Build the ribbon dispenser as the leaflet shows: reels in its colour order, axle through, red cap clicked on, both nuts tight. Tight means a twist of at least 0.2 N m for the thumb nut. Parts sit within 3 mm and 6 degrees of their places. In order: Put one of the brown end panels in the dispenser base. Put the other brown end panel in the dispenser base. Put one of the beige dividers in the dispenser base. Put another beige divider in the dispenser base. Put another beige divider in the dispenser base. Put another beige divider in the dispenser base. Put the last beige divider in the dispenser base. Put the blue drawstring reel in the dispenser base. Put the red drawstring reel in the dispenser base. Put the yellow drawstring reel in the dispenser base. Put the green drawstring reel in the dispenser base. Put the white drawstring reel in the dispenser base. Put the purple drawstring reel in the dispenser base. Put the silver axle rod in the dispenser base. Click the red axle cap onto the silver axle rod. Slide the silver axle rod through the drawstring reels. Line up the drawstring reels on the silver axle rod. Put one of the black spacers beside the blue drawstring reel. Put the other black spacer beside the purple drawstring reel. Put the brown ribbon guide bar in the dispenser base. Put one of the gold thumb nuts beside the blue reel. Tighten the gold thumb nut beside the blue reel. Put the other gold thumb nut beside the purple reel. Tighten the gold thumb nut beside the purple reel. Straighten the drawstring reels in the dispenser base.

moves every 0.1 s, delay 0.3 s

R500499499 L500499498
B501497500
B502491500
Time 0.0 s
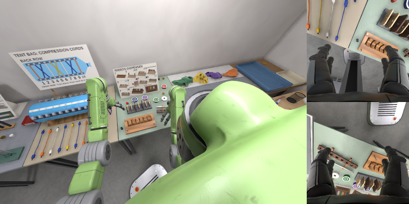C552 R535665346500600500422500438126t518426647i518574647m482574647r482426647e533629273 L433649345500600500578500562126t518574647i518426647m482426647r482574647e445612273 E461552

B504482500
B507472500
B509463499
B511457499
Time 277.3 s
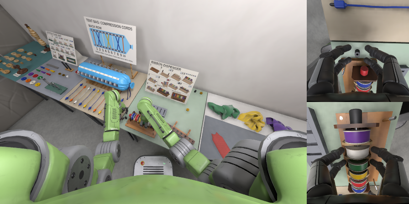C557 R490689328500600500460500408060t518462647i518538647m482538646r482462646e536632266 L440689344500600500539499592032t518524647i518476647m482476647r482524646e450633267 E500557

Rt500518496i500474494m500475494r500525494
Rt500525493i500465488m500465489r500535489
Rt500521494i500470491m500470491r500530491
Rt500516496i500476494m500476494r500524494
Rt500512498i500481496m500481496r500519496
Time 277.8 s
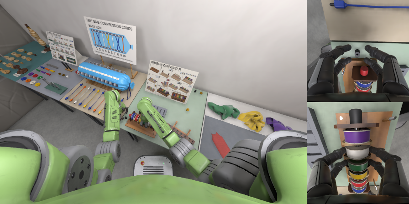C557 R490689328500600500460500408051t518466646i518533646m482534646r482466646e536632266 L440689344500600500539499592032t518524647i518476647m482476647r482524646e450633267 E500557

Rt500510498i500484497m500485497r500516497
R501500499t500508499i500487498m500487498r500513498
Rt500508499i500488498m500488498r500512498
Rt500507499i500489498m500489498
R502500498r500511498
Rt500505499i500492499m500492499r500508499
Rt500502500i500497500m500497500r500503500
Rt500499500i500501500m500501500r500499500
Rt500499500i500501500m500501500r500499500
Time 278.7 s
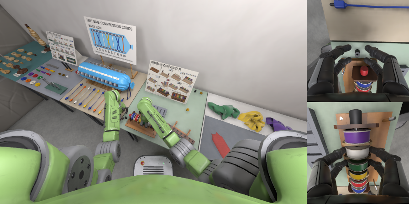C557 R490689328500600500460500408053t518465646i518534647m482534646r482465647e537632266 L440689344500600500539499592032t518524647i518476647m482476647r482524646e450633267 E500557

Rt500498500i500502500m500502500r500498500
R501500499t500498500i500502500m500502500r500498500
Rt500494500i500506500m500505500r500495500
Rt500494500i500507500m500506500r500494500
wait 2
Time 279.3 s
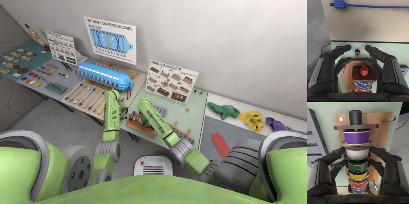C557 R490689328500600500460500408057t518463647i518536647m482536646r482463647e537632266 L440689344500600500539499592032t518524647i518476647m482476647r482524646e450633267 E500557

Rm500502500
hold
hold
R501493499 L500502499
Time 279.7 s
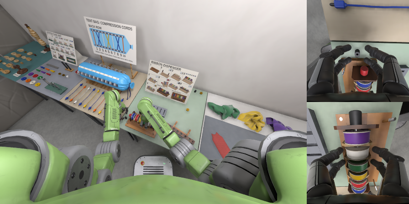C557 R490689328500600500460500408070t518457647i518543647m482542646r482457647e537632266 L440689344500600500539499592032t518524647i518476647m482476647r482524646e450633267 E500557

R501486499 L500506499
R501480499 L501509499
R502476499500502500500t500501500i500498500m500498500r500502500 L501511499
R506479500501506500500i500499500m500499500r500501500 L501512498
R510484500501511500500 L500511498i500501500m500501500
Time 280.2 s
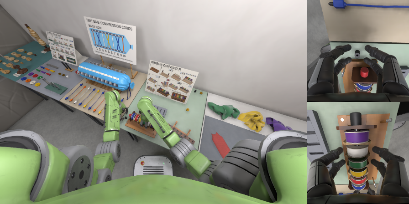C557 R491685328499600500460500408070t518457647i518543647m482543646r482457647e537631266 L440691344500600500539499592032t518524647i518476647m482476647r482524646e450633267 E500557

R514488500501515501500t500505500i500494500m500494500r500506500 L500509498t500496499i500506498m500506498r500494498
R518491500502518501500t500502500i500498500m500498500r500501500 L500507499t500499500i500501500m500501500r500499500
R519494500502519500500t500504500i500494500m500494500r500506500 L500505499
R519494500502519500500t500500499i500501500m500501500r500499500 L501502499
